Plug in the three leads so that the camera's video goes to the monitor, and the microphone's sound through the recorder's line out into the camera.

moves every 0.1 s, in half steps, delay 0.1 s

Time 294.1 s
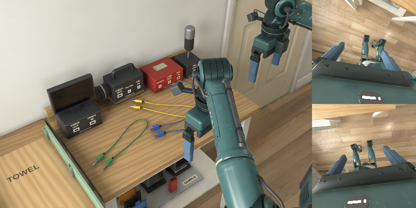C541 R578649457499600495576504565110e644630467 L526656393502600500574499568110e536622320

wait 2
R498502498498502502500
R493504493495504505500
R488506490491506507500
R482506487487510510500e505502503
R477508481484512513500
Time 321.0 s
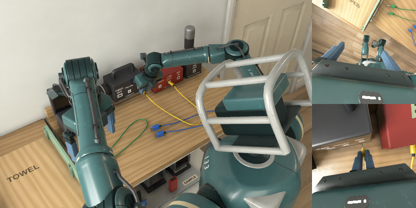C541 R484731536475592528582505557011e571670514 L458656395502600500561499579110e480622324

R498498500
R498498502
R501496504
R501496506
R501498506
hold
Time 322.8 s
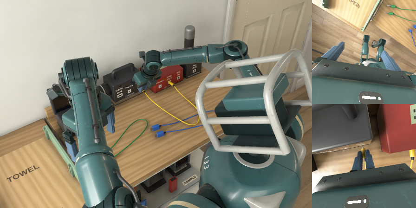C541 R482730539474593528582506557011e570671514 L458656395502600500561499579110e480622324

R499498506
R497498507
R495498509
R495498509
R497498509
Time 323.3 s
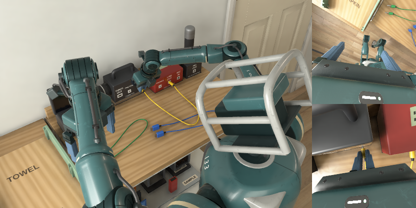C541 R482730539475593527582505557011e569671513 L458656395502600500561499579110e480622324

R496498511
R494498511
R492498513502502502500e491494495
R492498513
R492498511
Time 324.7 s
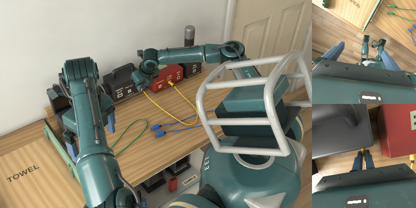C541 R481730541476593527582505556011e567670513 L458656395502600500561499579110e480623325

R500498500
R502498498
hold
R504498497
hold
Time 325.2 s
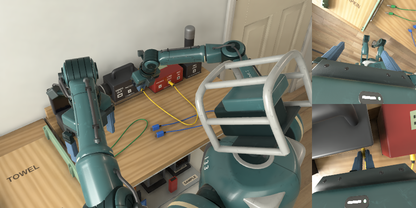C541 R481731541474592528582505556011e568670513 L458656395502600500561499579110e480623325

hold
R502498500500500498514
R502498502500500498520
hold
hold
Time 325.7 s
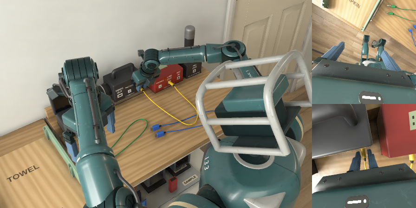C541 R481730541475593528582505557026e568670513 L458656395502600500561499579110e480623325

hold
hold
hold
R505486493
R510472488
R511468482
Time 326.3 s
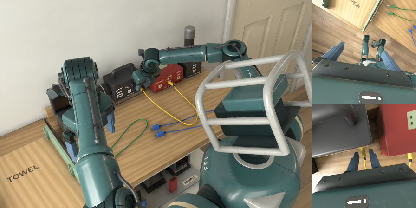C541 R482728540475593528582505557031e569670513 L458656395502600500561499579110e480623325

R511470478
R506478475500494500500
R502484473500490500500
R498486472500484500500
R493486469500480500500
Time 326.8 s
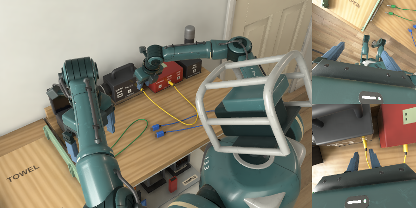C541 R484722534473592527579505561031e573667513 L458656395502600500561499579110e480623325

R488488463500476500500e504490499
R484490460500472500500
R481492458500468502500
R479494457500466502504
R479494459500466500500
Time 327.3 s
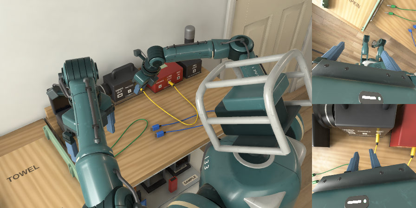C541 R480719523466592519560505580031e574665513 L458656395502600500561499579110e480622324

R477494457500466500500
R479498459500466500497
R479500459500464500500e491500497
R479498457500466500500
R479496457500468500500
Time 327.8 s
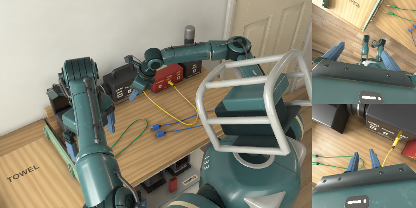C541 R475718512462592508531505595032e571666513 L458656395502600500561499579110e480622324

R481498458498470500500
R482498460498472500500
R479502459500472500500
R479504457500470502500
R481504458500470500500
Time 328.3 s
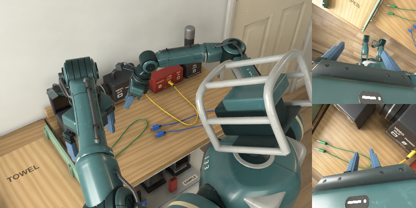C541 R469718500461592496503505600032e566667512 L458656395502600500561499579110e480622325

R481504458500470500500e476502492
R479506457500470500500
R479506455500470500500
R480508452500470500500
R480510452500470500500
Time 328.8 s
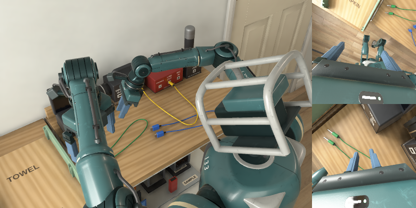C541 R464719488464592485473505596032e560669510 L458656395502600500561499579110e480623325

R480510452500470500500
R481508454498470500500e470506487
R481510456498472500500
R481512456500472500500
R483516456500472500500
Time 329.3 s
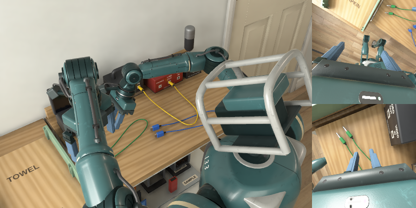C541 R459722476470592475447506585032e551672506 L458656395502600500561499579110e480622324

R483516458500474502500
R484518460500476502500
R482520462500476500500
R480522463500478500500
R482522464500480500500
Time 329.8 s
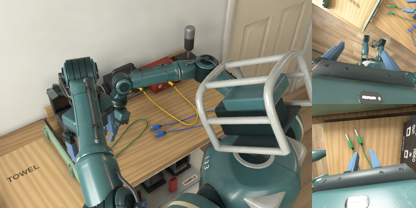C541 R454727465476592468428505569032e542677501 L458656395502600500561499579110e480622324

R485524466500482500500
R485526468500484500500e474512478
R487534472500488500500
R490540477500492500500
R494534485500494500500
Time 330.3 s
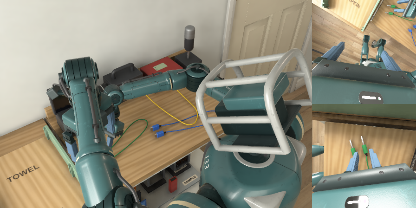C541 R450735456482592465419506558032e534682495 L458656395502600500561499579110e480622324

R495524493
R495512497500498502500
R498506500
hold
hold
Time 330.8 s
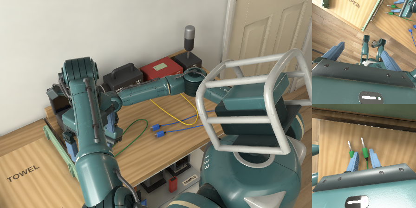C541 R449740455482592465417505556032e532685493 L458656395502600500561499579110e480622324

hold
R497500505500498500497
R493502507500498500495
R495504505500498500500
hold
hold
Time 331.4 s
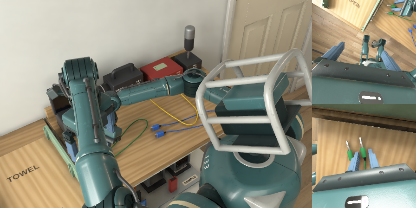C541 R448740456482592464416505555027e532686493 L458656395502600500561499579110e480622324

R500500498500500500473
hold
R500500500
hold
hold
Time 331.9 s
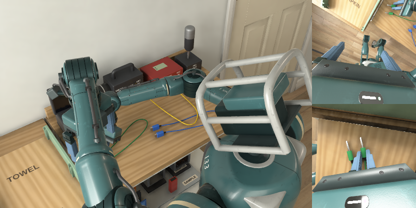C541 R448740456482592464416505555014e532686492 L458656395502600500561499579110e480622324

hold
R501478506500506500500
R502456512500512500500
R503442522500518500500e514460514
R503442530500524498500
R506452540500530498500
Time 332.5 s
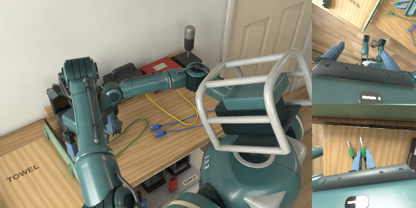C541 R448730459478592467423505563014e534681495 L458656395502600500561499579110e480622324

R511464547500532500500
R517472554500532500500
R523476557500532500500
R528476560500534500500e547474529
R532476562500534500500
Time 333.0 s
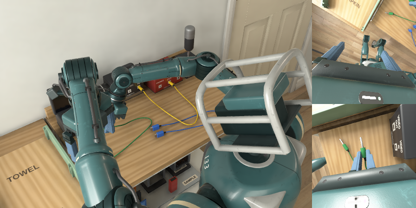C541 R453721473470592475446505584014e543674501 L458656395502600500561499579110e480622324

R538480563500534498500
R540486563500534498500
R542492560500534500500e554482524
R545496556500534500500
R547494553500534500500
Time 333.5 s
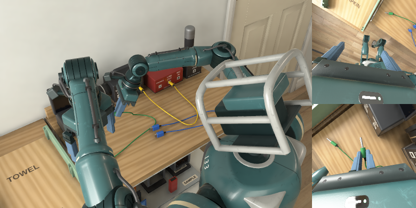C541 R463717489463592486476506597014e557669509 L458656395502600500561499579110e480622324

R551498553500532498500
R553498556502532498500
R558498558502532500500e559492513
R563496563500534500500
R567496564500534500500
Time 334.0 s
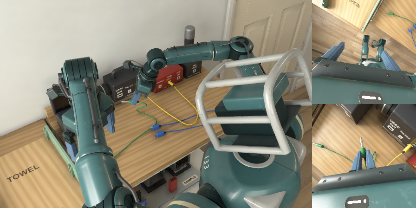C541 R478716504461592499508505600014e573667513 L458656395502600500561499579110e480622324

R571496566500532500500
R575498565500532498500e569504503
R577502565500532498500
R577504563500530500500
R577502563500530500500
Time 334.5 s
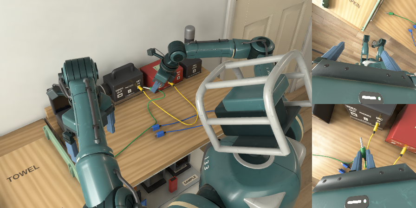C541 R498716522462592510538505592014e592668515 L458656395502600500561499579110e480623325

R574500561500530500500e560510493
R571500556500528498500
R571504552502528498500
R575510553502528500500
R577512555500526500500
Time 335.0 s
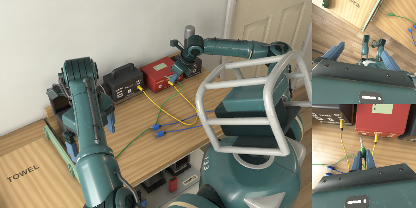C541 R518717538466592521562505578014e609673513 L458656395502600500561499579110e480623325

R579514552500524498500
R577516551500524498500
R573518551500522500500
R569524554500520500500
R561534551502518500500
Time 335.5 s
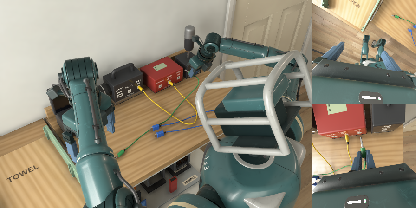C541 R539721552472592527578505563014e623680509 L458656395502600500561499579110e480623325

R554544548502516500500
R539550540502512500500
R526550534
R510538525502502500500
R501524516500502500500e493492505
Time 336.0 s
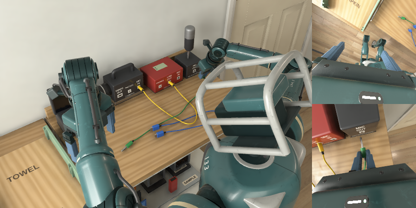C541 R550734564475592531584505554014e628684507 L458656395502600500561499579110e480623325

R495510507
R496504501
R500502500
hold
hold
R500498502
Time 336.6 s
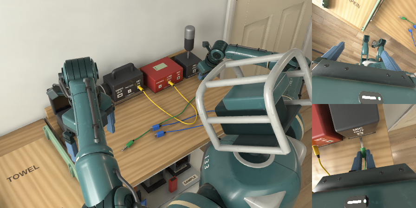C541 R550736565475592531584505553014e626683507 L458656395502600500561499579110e480622324

R500496502
R499494504
R499494506
R499496506
R497498505
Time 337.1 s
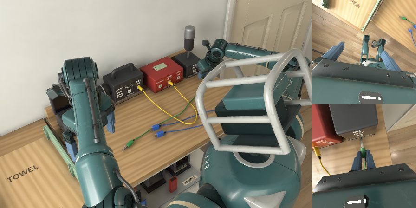C541 R549735566475592531585505553014e626682508 L458656395502600500561499579110e480622324

R497498505
R497500507
hold
R498502502
R498500502
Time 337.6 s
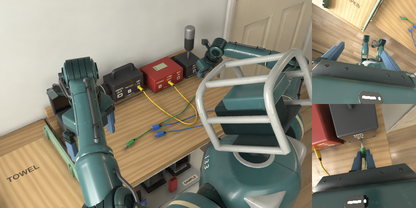C541 R549734568475592531584505553014e625682508 L458656395502600500561499579110e480622324

R498500502
R498500502
hold
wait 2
R497498505
R495498507
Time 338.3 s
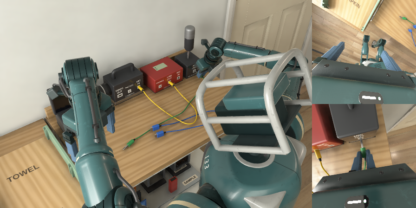C541 R548735568475592531584505553014e624682509 L458656395502600500561499579110e480622324

R493498509
R492500511
R492500511
R492498511
R492498511
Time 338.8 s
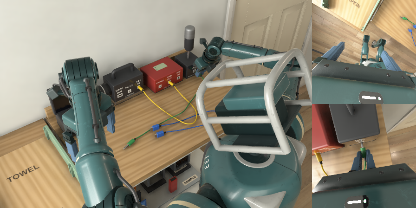C541 R547735570476592531585505553014e622681510 L458656395502600500561499579110e480622324

R493498509
R492498511
R490498514
R488500516
R490498516
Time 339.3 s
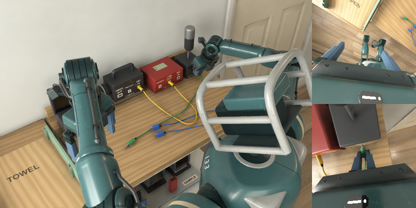C541 R546735572476592530585505553014e619681511 L458656395502600500561499579110e480622324

R492498513e492490501
R496498511
R495498509
hold
hold
R495498509
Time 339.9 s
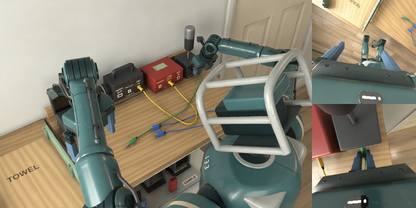C541 R545735574476592530584505553014e617679511 L458656395502600500561499579110e480622324

hold
R494500511
hold
R493500509
R493500509
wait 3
R495500507
R497500505
R499500504
R500500502
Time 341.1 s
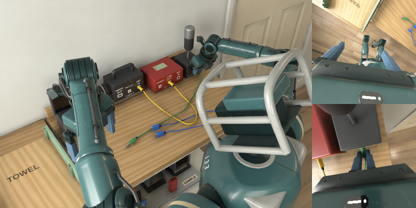C541 R544735574476592530585505553014e617679512 L458656395502600500561499579110e480622324

R500498500
hold
R500498500
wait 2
R500498502502500500515
R498500502502500500519
hold
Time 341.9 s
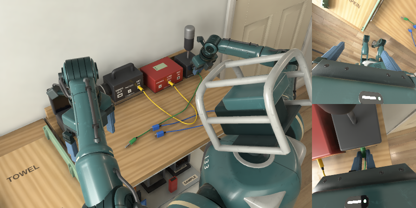C541 R544735574476592531584504553015e618679511 L458656395502600500561499579110e480622324

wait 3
R500500500
hold
hold
R505482493
R510464486
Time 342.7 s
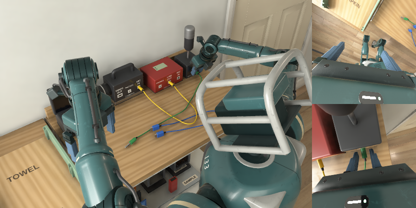C541 R544735574476592531584504553033e617679511 L458656395502600500561499579110e480622324

R509458482
R505462479500498500500
R496468476500492500500
R487474472498488500500
R476478463498482500500
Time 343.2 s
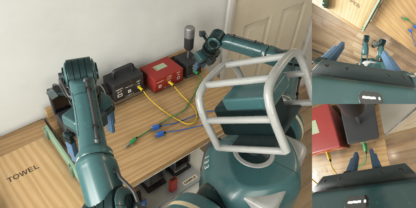C541 R546725569475592531583504556033e622679510 L458656395502600500561499579110e480622324

R467478459500476500500
R464480453500472500500
R460482450500470500500
R455486444498466500500
R450490441498464500504
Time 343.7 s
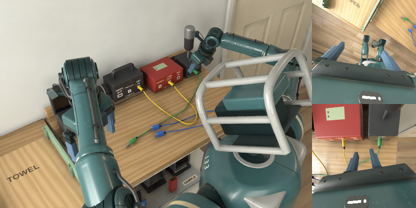C541 R537719557468592524568504573033e621679510 L458656395502600500561499579110e480622324

R448492439500464500500e483486505
R448494437500462500497
R450496441498464500500
R453500443498466500500
R455500442500466500500
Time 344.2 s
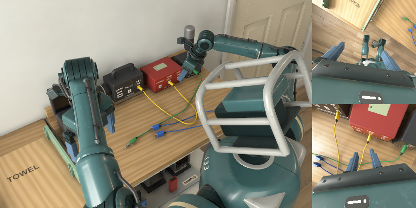C541 R524717541462592511539505592034e616676511 L458656395502600500561499579110e480623325

R458498442500468500500
R459500444500470500500
R459502444498470500504e471486507
R458502442498470500500
R456502440500470502500
